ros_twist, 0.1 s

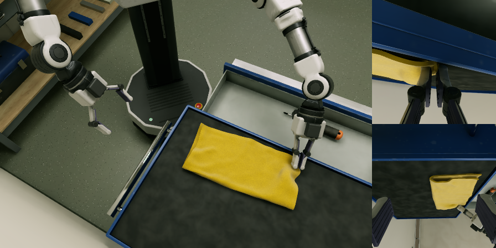R 659 -210 1117, 38 42 -83, -74 67 0, 96. L 883 233 982, 63 -36 -69, 42 90 -10, 5. Camera 1087 -117 1766, -47 9 -88, 28 96 -5

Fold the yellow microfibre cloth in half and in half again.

right_twist: {linear: {x: 0.000, y: 0.000, z: 0.000}, angular: {x: 0.00, y: 0.00, z: 0.00}}
right_gripper: {position: 0.096}
left_twist: {linear: {x: -0.003, y: -0.021, z: 0.077}, angular: {x: 0.00, y: 0.00, z: 0.00}}
left_gripper: {position: 0.004}
